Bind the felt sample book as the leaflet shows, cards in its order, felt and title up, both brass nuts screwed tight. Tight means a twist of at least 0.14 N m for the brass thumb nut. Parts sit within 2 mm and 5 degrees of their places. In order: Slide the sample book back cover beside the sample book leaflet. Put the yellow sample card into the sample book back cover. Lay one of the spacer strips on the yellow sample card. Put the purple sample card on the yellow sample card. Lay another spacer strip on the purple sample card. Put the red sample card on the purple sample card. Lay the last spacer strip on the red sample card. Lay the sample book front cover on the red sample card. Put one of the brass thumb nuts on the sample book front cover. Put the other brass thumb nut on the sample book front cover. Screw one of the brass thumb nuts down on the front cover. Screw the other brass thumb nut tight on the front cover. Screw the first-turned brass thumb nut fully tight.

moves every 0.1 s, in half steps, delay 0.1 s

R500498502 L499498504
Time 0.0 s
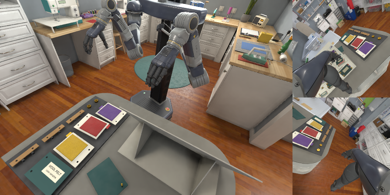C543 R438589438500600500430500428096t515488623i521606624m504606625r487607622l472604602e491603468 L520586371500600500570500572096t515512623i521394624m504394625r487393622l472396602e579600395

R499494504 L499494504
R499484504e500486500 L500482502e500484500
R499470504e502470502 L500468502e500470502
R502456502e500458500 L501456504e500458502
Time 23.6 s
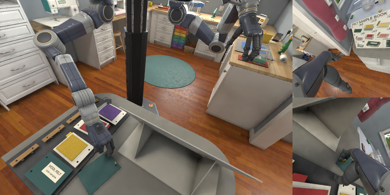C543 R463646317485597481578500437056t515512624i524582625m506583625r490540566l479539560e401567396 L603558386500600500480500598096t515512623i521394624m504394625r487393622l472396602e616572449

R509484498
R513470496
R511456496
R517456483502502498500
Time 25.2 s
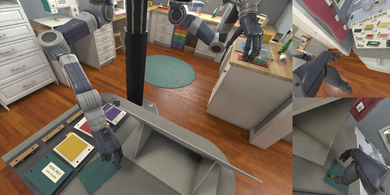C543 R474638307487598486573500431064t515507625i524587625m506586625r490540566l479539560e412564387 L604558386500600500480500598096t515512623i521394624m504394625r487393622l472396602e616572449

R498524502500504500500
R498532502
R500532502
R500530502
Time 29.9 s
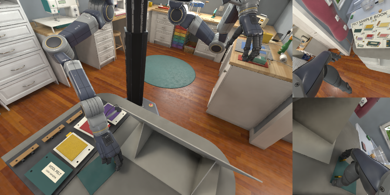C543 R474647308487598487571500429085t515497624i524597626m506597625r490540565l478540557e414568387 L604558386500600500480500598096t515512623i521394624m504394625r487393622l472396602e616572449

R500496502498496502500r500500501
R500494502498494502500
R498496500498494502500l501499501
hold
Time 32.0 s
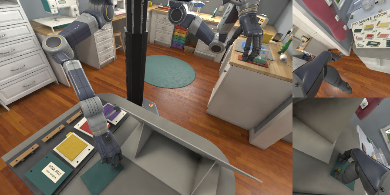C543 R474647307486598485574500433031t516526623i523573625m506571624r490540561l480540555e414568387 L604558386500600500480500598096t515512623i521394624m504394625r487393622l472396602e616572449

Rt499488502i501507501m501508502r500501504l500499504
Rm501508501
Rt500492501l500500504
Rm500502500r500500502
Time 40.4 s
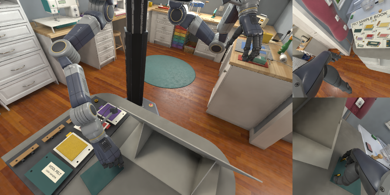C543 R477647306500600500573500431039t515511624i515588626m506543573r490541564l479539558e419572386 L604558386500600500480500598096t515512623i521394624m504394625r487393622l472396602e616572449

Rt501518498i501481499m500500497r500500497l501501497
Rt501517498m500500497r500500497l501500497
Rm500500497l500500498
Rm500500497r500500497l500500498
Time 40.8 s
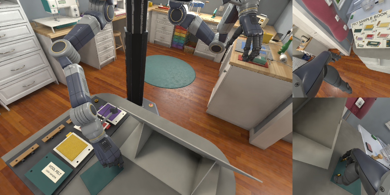C543 R477646306500600500573500432038t515512624i515587626m506543569r491541561l479539555e419572386 L604558386500600500480500598096t515512623i521394624m504394625r487393622l472396602e616572449

hold
R500494502m500500497r499501497l500501498
R500488502
R499474504m500500497l500501498
R499458506e487474495
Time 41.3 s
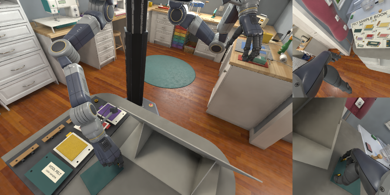C543 R477645306500600500573500431038t515512624i515587626m506544565r490541558l479540552e418571386 L604558386500600500480500598096t515512623i521394624m504394625r487393622l472396602e616572449

R499454504m500501498r500501499l500501499e487472493
R500460502e493478495
R500476502
Rr500501499
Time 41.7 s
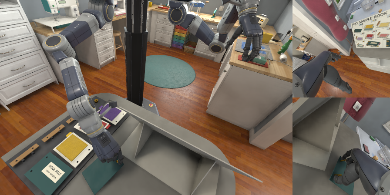C543 R477637306500600500573500431038t515512624i515587626m506544563r490542557l478541551e416567386 L604558386500600500480500598096t515512623i521394624m504394625r487393622l472396602e616572449

hold
hold
R499490504
R497480504
R493466505
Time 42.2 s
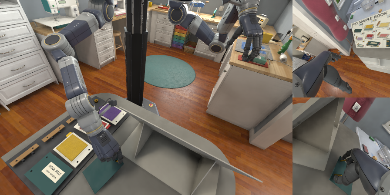C543 R477635306500600500573500432038t515512624i515587626m506545563r490543556l478541551e414565386 L604558386500600500480500598096t515512623i521394624m504394625r487393622l472396602e616571449

R491454506
R491448506500502500500t499490501i499507500m500499511r500498510l501498509
R491446506t499484502i499512501e484466499
R493446507t499486501
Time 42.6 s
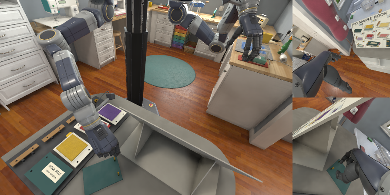C543 R475627307500600500572500431017t516525623i516572625m506544565r490542558l479541553e411562386 L604558386500600500480500598096t515512623i521394624m504394625r487393622l472396602e616571449

R493450507l500500502
R495462505
R495476503
hold
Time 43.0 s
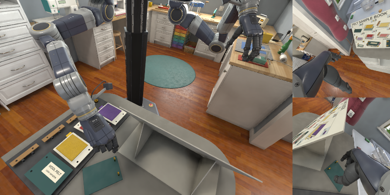C543 R474617308500600500572500431036t515512624i515582626m506543574r490541566l479539560e408556387 L604558386500600500480500598096t515512623i521394624m504394625r487393622l472396602e616571449

R498496502
hold
R499498504500502500500
hold
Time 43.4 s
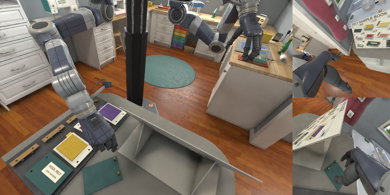C543 R474615308500600500572500430036t515512624i515582626m506544574r490541566l479539560e408555387 L604558386500600500480500598096t515512623i521394624m504394625r487393622l472396602e616571449

hold
hold
Rt500497501i501504501m500500505
Rt500490501i503512501m499502520
Rt501486501i505515500m499523542
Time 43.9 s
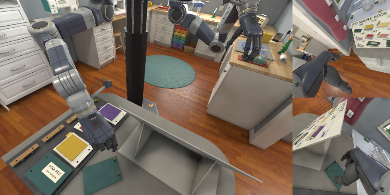C543 R474615308500600500572500430042t515508625i516587627m506543581r490541566l479539560e407555387 L604558386500600500480500598096t515512623i521394624m504394625r487393622l472396602e616571449

Rt501485499i506518497m500555544
Rt500486498i506512498m501553529
Rt500490498m501535508
Rm501517500
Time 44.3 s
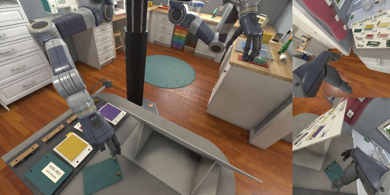C543 R474615308500600500572500430094t515491624i523605624m506595626r490541566l479539560e407555387 L604558386500600500480500598096t515512623i521394624m504394625r487393622l472396602e616571449

Ri500501500
R497500504
R489502514500496500500
R478504530500492500500i500501500
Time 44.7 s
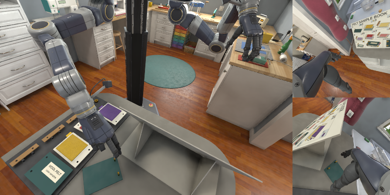C543 R473616309500600500572500431096t515488623i524605625m506606625r490541566l479539560e406555388 L604558386500600500480500598096t515512623i521394624m504394625r487393622l472396602e616571449

R461508556500488500500e452508538
R451510578500484500500e439510554
R466512595500482500500e440512560
R492514606500482500500e451510556
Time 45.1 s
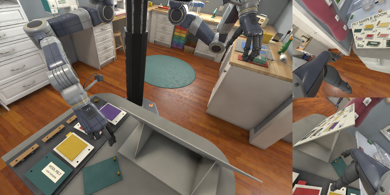C543 R465617321500600500578500438096t515488623i524606624m506606625r490541566l479539560e397557395 L603558386500600500480500598096t515512623i521394624m504394625r487393622l472396602e616572449

R516516609502484500500e465508546
R532512600502486500500e478502532
R541508573500490500500e492498509
R545502543
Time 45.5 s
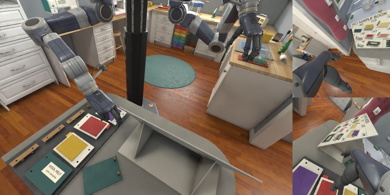C543 R471621344500600499585500448096t515488623i524606624m506606625r490541566l479539560e388558406 L604558386500600500479500598096t515512623i521394624m504394625r487393622l472396602e616572449

R538500515502498498500
R527498499
R518498491
R516498491
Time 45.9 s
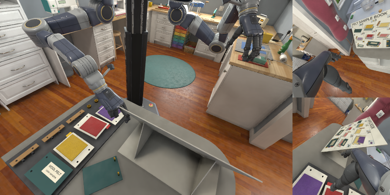C543 R477621346500600500586500448096t515488623i524606624m506606625r490541566l479539560e391558403 L604558386500600500480500598096t515512623i521394624m504394625r487393622l472396602e616572449

R518498491
R518498491
R516498493
R513500494
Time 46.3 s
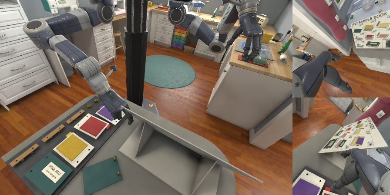C543 R481621343500600500586500448096t515488623i524606624m506606625r490541566l479539560e394559399 L603558386500600500480500598096t515512623i521394624m504394625r487393622l472396602e616572449

R509500496
hold
R502498500
R500498502
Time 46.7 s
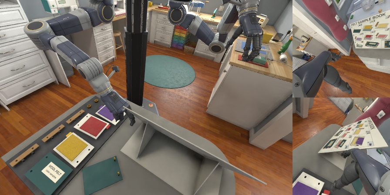C543 R482621342500600500586500448096t515488623i524606624m506606625r490541566l479539560e395559398 L603558386500600500480500598096t515512623i521394624m504394625r487393622l472396602e616572449

R495498505
R488500508
R484500509
R484500511
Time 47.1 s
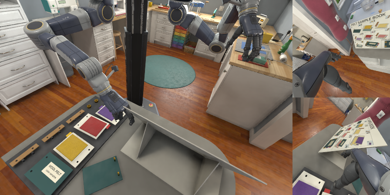C543 R481621343500600500586500448096t515488623i524606624m506606625r490541566l479539560e394559399 L604558386500600500480500598096t515512623i521394624m504394625r487393622l472396602e616572449

Re495492503
hold
hold
R500498502
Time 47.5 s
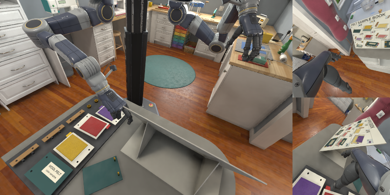C543 R479621344500600500586500448096t515488623i524606624m506606625r490541566l479539560e393558400 L604558386500600500480500598096t515512623i521394624m504394625r487393622l472396602e616572449

hold
R498498502
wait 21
R499510494
R501524486
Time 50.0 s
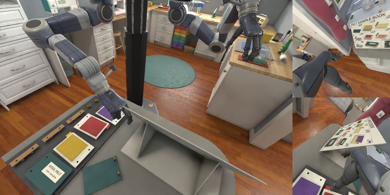C543 R479621344500600500586500448096t515488623i524606624m506606625r490541566l479539560e393558400 L604558386500600500480500598096t515512623i521394624m504394625r487393622l472396602e616572449

R502544476
R504560466
R509564465
R514556468e537528478
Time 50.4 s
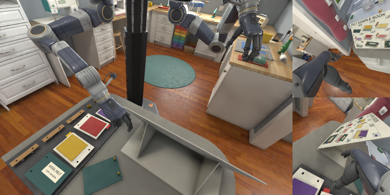C543 R480632338500600501586500448096t515488623i524606624m506606625r490541566l479539560e399566397 L604558386500600500480500598096t515512623i521394624m504394625r487393622l472396602e616572449

R517546473498500502500
R520540479
R524534482
R526526480
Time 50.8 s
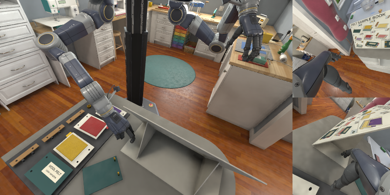C543 R484642332500600500586500448096t515488623i524606624m506606625r490541566l479539560e406571393 L604558386500600500480500598096t515512623i521394624m504394625r487393622l472396602e616572449

R528514481
R530504483
R525500486
R518500489
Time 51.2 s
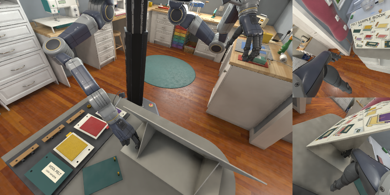C543 R490645328500600500586500448096t515488623i524606624m506606625r490541566l479539560e412572390 L604558386500600500480500598096t515512623i521394624m504394625r487393622l472396602e616572449

R516500491
R518498491
R518498493
R513498494m500501499
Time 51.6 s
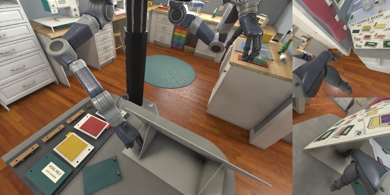C543 R494645325500600500586500448096t515488623i524606624m506605626r490541566l479539560e417572388 L603558386500600500480500598096t515512623i521394624m504394625r487393622l472396602e616572449

R507498495m500502499
hold
R500498502
R498498502
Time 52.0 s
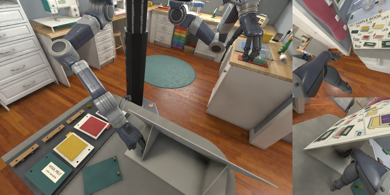C543 R496645324500600500586500448096t515488623i524606624m506606625r490541566l479539560e418572387 L604558386500600500480500598096t515512623i521394624m504394625r487393622l472396602e616572449

R487494504e492494500
R474490507m500502500e480490506
R457482504502502502500m500500501e472486509
R442472497505506507500e470478507
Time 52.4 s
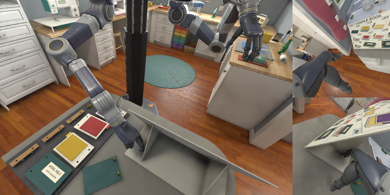C543 R491643325499600500585501448096t515488623i524606624m506608625r490541566l479539560e414570388 L604558386500600500480500598096t515512623i521394624m504394625r487393622l472396602e616571449

R434460481510512512500e483464495
R436452461513516517500m500499500e502452480
R452462442515516519500e538458462
R470478431515514519500e572470455
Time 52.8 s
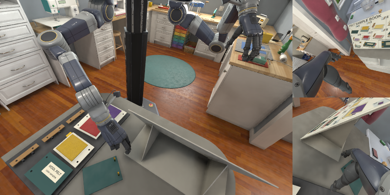C543 R477635317488599509579515440096t515487623i524606624m506606626r490541566l479539560e414562385 L603558386500600500480500598096t515512623i521394624m504394625r487393622l472396602e616572449

R487488439511512516500
R496496457508508512500
R498502479
R499502496
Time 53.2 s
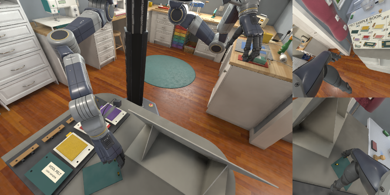C543 R476634307481597517573526437096t515487623i524606624m506606626r490541566l479539560e428559379 L604558386500600500480500598096t515512623i521394624m504394625r487393622l472396602e616572449

R497502504
R499502504
hold
hold
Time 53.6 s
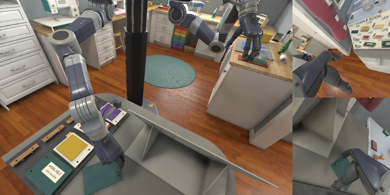C543 R475634307481597517573526437096t515487623i524606624m506606626r490541566l479539560e428560379 L604558386500600500480500598096t515512623i521394624m504394625r487393622l472396602e616571449

hold
hold
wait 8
R500504502t500511501i500491501m500494499
R500512502t500517501i500485501m500488499
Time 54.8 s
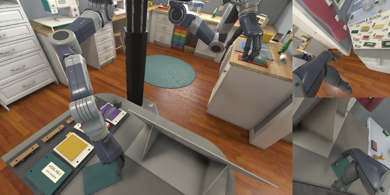C543 R476635307481597517573526437096t515490623i524603625m506605625r490541566l479539560e428560379 L604558386500600500480500598096t515512623i521394624m504394625r487393622l472396602e616571449

R499520504t500515501i500486501m500488500
R499526504t500513500i500488500m500487501
R499524504t500514500i500488500m500487501
R499522504500502500500t500513500i500489500m500488500
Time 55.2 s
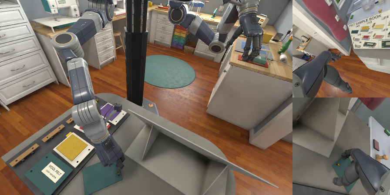C543 R476640307481597517573526437062t515510624i524585626m506588626r490541566l479539560e430563379 L604558386500600500480500598096t515512623i521394624m504394625r487393622l472396602e616571449

R500516502t500505500i500490500m500488500
R498512502t500503500i500495500m500495500
R495506507t500502500i500496500m500495500
R491502515m500497500
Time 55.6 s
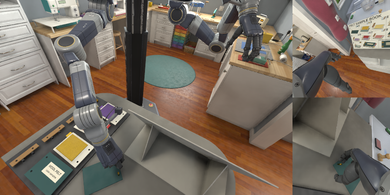C543 R475643308481597517573526436045t515517624i524576626m506578626r490541566l479539560e430564380 L604558386500600500480500598096t515512623i521394624m504394625r487393622l472396602e616571449

R481498525t500501500i500498500
R473498536t500507499i500496499m500495499r500500499l500500498e453494513
R470498539500506500500t500503500i500498500m500498500r500499500l500500499e446490516
R470498539500514500500t499500500i500501500m500500499l500499500 L498500502
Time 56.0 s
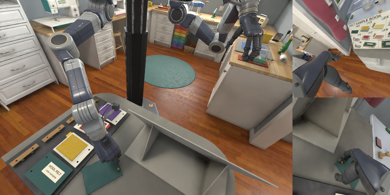C543 R471643314481597517571526435036t515522624i524572625m506573625r490540565l479539559e420563383 L604558386500600500480500598096t515512623i521394624m504394625r487393622l472396602e616572449

R470500539500524500500t500498500m500501500r500500501l500500501 L492506499500502500500
R475500536500530500500t500498500m500501500 L487514495500504500500e500504508
R483500534502534500500 L479522492500506500500e505504519
R491498529502536500500 L474530489500508500500e504504523
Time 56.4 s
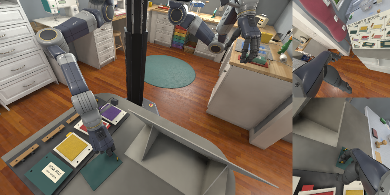C543 R466643321484597520559526423040t515520624i524574625m506575625r490540566l479539560e411562386 L602560385500600500482500598096t515512623i521394624m504394625r487393622l472396602e616572450

R497498528500536500500 L464542485500512500500e503508525
R503498529500536500500 L455552481500516500500e501510525
R512500535500536500500 L449558478498518500500e493522513
R521500539500536500500 L448560476498518500500e482534499
